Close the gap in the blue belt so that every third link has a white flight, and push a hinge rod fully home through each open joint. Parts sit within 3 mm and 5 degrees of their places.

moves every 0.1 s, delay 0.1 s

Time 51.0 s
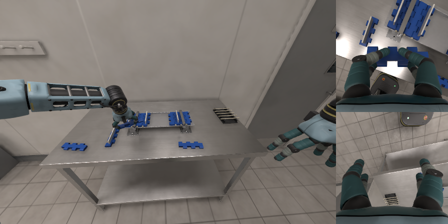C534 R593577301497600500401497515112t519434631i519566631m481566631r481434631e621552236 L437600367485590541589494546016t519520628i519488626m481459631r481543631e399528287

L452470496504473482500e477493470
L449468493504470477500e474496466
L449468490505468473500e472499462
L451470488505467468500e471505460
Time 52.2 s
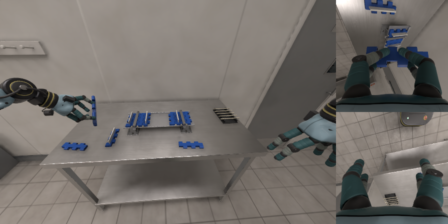C534 R593577301497600500401497515112t519434631i519566631m481566631r481434631e621552236 L403581360545571555462459583016t519520628i519488626m481459631r481542631e372544253

L545566505477498466500e504570531
L570567506475506473500e515561545
L594558506475513480500e526547556
L609545503476518489500e535530564
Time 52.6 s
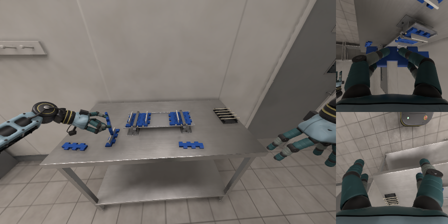C534 R594576301497600500401497515112t519434631i519566631m481566631r481434631e622551236 L419602362570560538452500588016t519520628i519488626m481459631r481542631e373566261

L613531498479522497500e543514567
L609520493482523506500e549498567
L597510490486523514500e553483564
L581504489490521521500e555470557
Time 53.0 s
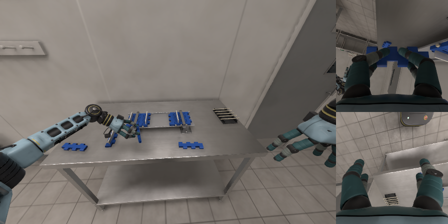C534 R593577301497600500401497515112t519434631i519566631m481566631r481434631e621552236 L456614360578563504475525593016t519520628i519488626m481460631r481542631e385574282

L561497490494519526500e555460548
L542492494498515530500e555452537
L523488498502511533500e551449527
L506486502505509536500e550449519
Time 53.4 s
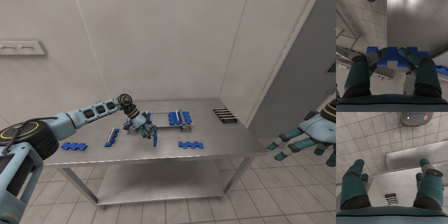C534 R593576300497600500401497515112t519434631i519566631m481566631r481434631e621551236 L476613357554582484488527595016t519520628i519488626m481460631r481542631e403562299

L490487503506507540500e547452511
L475489502507507542500e543458506
L463490500506506544500e538465502
L456489499505506544500
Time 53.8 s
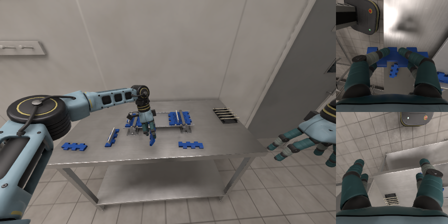C534 R593577300497600500401497515112t519434631i519566631m481566631r481434631e621551236 L471611358511598487487515598016t519520628i519488626m481460631r481542631e418546304

L456487498504505541500
L461487498504504535500
L470489498503502527500
L481492498502501517500
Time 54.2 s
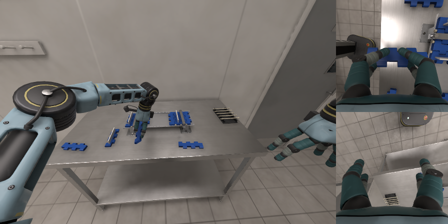C534 R593577300497600500401497515112t519434631i519566631m481566631r481434631e621551236 L456607358466594492487504599016t519520628i519488626m481460631r481542631e427538304

L490496498
hold
hold
hold
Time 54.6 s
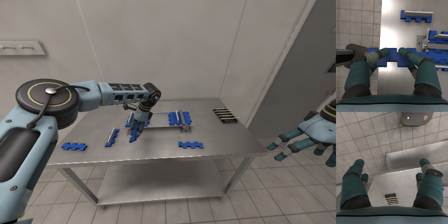C534 R593577300497600500401497515112t519434631i519566631m481566631r481434631e621551236 L452605358456590494488501599016t519520628i519488626m481460631r481542631e429536303

hold
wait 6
L499510499
L499519499e499516505
L499525499e499519506
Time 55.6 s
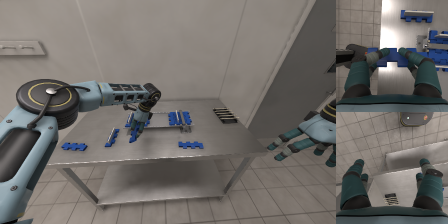C534 R593577300497600500401497515112t519434631i519566631m481566631r481434631e621551236 L452606358457590493488501599016t519520628i519488626m481460631r481542631e429537304

L498524499
L498516499500501500500
L499508498
L499502498
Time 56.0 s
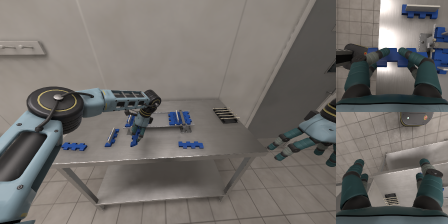C534 R593576300497600500401497515112t519434631i519566631m481566631r481434631e621551236 L452613358456590493488502599016t519520628i519488626m481460631r481542631e429541305

hold
hold
hold
hold
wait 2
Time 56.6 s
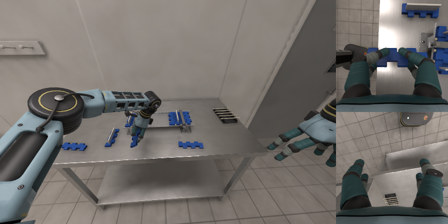C534 R593576300497600500401497515112t519434631i519566631m481566631r481434631e621551236 L452614358456590494489502599016t519520628i519488626m481460631r481542631e429542305

B501500500
B507500499
B516499497
B526499495
B535499494
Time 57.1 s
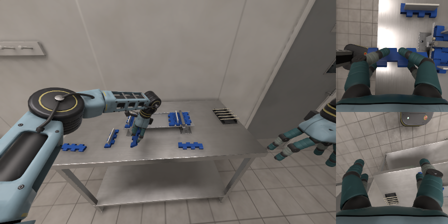C533 R593576301497600500401497515112t519434631i519566631m481566631r481434631e621552238 L452614359456590494489501599016t519520628i519488626m481460631r481542631e429542307

B542498493
B547498493
B550498492
B551498491
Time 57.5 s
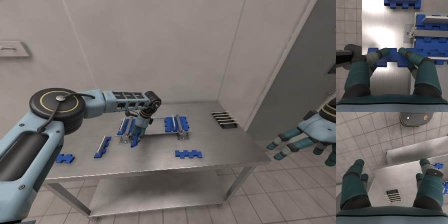C534 R593577301497600500401497515112t519434631i519566631m481566631r481434631e621551236 L452614358456590493489502599016t519520628i519488626m481460631r481542631e429542305

B550497492
B546498493
B540498493
B533499494
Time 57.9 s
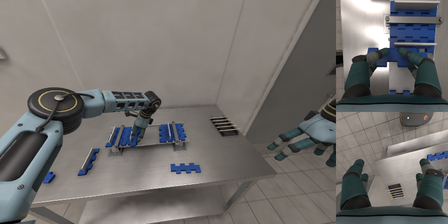C534 R593576300497600500401497515112t519434631i519566631m481566631r481434631e621551235 L452614358456590493489502599016t519520628i519488626m481460631r481542631e428542305

B524499496
B514500498
hold
hold
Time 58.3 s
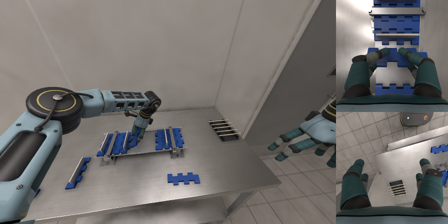C534 R593576300497600500401497515112t519434631i519566631m481566631r481434631e621551234 L452614357456590493489502599016t519520628i519488626m481460631r481542631e428541304

hold
hold
hold
hold
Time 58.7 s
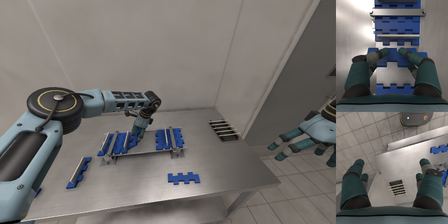C534 R593576300497600500401497515112t519434631i519566631m481566631r481434631e621551236 L452614358456590494489501599016t519520628i519488626m481460631r481542631e429542306

hold
hold
hold
hold
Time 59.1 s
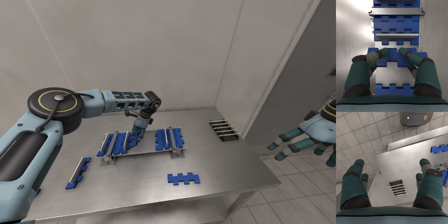C534 R593576300497600500401497515112t519434631i519566631m481566631r481434631e621551235 L452614358456590493489502599016t519520628i519488626m481460631r481542631e428542305

hold
hold
hold
hold
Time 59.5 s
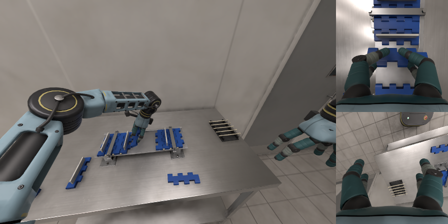C534 R593576300497600500401497515112t519434631i519566631m481566631r481434631e621551236 L452614358456590494489502599016t519520628i519488626m481460631r481542631e429542305

hold
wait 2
L499508498
L498516496
L498525496
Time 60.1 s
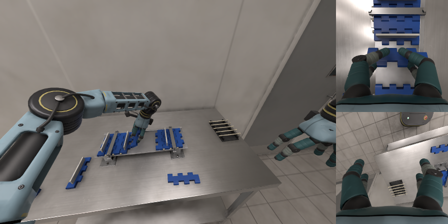C534 R593576300497600500401497515112t519434631i519566631m481566631r481434631e621551236 L452615358456590494489502599016t519520628i519488626m481460631r481542631e429542305

L497529497501499500500e498521505
L498530498
L499527499
L499517499
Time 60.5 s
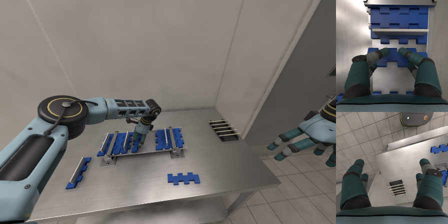C534 R593576300497600500401497515112t519434631i519566631m481566631r481434631e621551236 L452625357456590494488501599016t519520628i519488626m481460631r481542631e428548307

hold
hold
hold
hold
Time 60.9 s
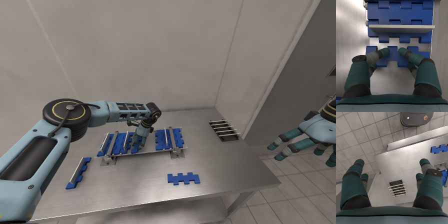C534 R593577300497600500401497515112t519434631i519566631m481566631r481434631e621551236 L452628357456590494488501599016t519520628i519488626m481460631r481542631e428550307

L499500499
hold
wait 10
L498501501
L497502502
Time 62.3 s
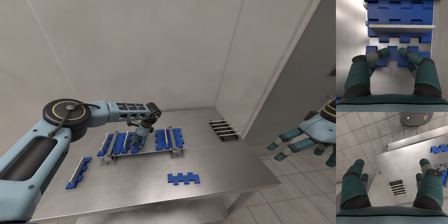C534 R593576300497600500401497515112t519434631i519566631m481566631r481434631e621551236 L452629357456590494488501599016t519520628i519488626m481460631r481542631e428550307

L496503504
L495503504
L494502502
L493501500
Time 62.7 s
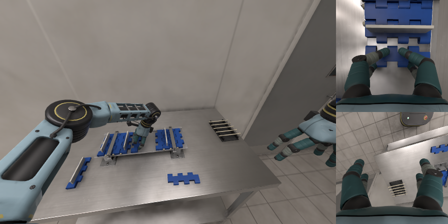C534 R593577300497600500401497515112t519434631i519566631m481566631r481434631e621551236 L451629359456590494488501599016t519520628i519488626m481460631r481542631e429551307

L491501499
L490501499
L490501499500500500500
L490501499
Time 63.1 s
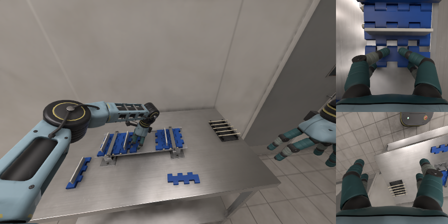C534 R593577301497600500401497515112t519434631i519566631m481566631r481434631e621551236 L449630359457590494488501599016t519520628i519488626m481460631r481542631e427551307

L490501499
L490501499
hold
hold
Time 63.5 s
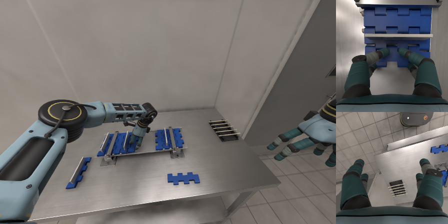C534 R593577301497600500401497515112t519434631i519566631m481566631r481434631e621551236 L446630359457590494488501599016t519520628i519488626m481460631r481542631e425551307

hold
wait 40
L498500499500500500500
hold
hold
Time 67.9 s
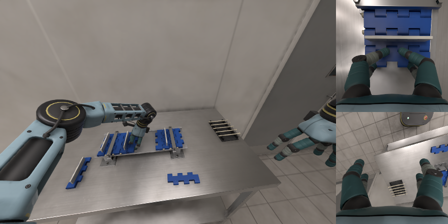C534 R593577301497600500401497515112t519434631i519566631m481566631r481434631e621551236 L446630358457590494488501599016t519520628i519488626m481460631r481542631e424550307

hold
L499500499
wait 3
Lm500525496
Lt500506501i500492502m500518498r500482498
Lt500519503i500476505m500503500r500496500
Lt500528503i500465504m500492500r500507500
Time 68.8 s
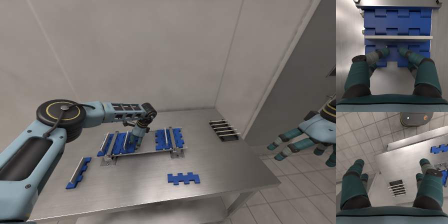C534 R593576301497600500401497515112t519434631i519566631m481566631r481434631e621551236 L446630358457590494488501599018t519521628i519487627m481459631r481542631e425550307

Lt500523501i500469502m500490500r500509500
Lt500513500m500490500r500509500
Lm500492500r500507500
Lr500502500
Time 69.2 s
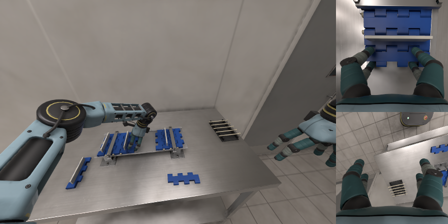C534 R593576300497600500401497515112t519434631i519566631m481566631r481434631e621551236 L446630358457590494488501599080t519549631i519453631m481451631r481549631e425550307

L499498499m500500499
L501493500m500502500r500499500
L503486501
L504477500
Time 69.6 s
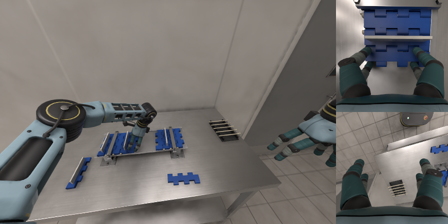C534 R593576300497600500401497515112t519434631i519566631m481566631r481434631e621551236 L446629358457590494488501599084t519551631i519450631m481448631r481552631e425550307

L504469498500501500500
L509472493500506500500
L516481486500513500500
L528494476500522500500
